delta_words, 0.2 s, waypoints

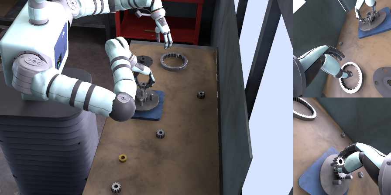R -10 879 1050, 0 100 0, 99 0 -10, 25, tips 13 20 104, 20 56 105, 5 59 105. L 75 832 1280, 0 100 0, -59 1 81, 47, tips 13 -9 105, 20 -69 105, 5 -69 105. Camera 1822, 0 67 74, 100 0 0

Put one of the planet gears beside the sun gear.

R left 1 down 4 tipaway 0 close 15t500513497i499496499m500492497 L right 0 tipaway 0 open 1t500501500i500500499m500500500
